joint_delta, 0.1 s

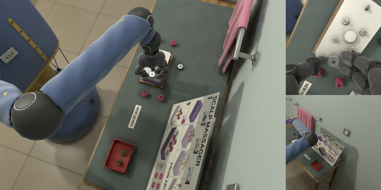R joints 114 2 -103 95 -75 23 147, 679 204 85, -1 0 -100, 80 60 0, 28, tips 0 -26 176, 15 25 178, -15 24 178. Torso joints 481. Camera 942 -239 1114, -23 30 -93, 87 48 -5

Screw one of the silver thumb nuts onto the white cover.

R518496476503528516349501t500500500i500500500m500501500
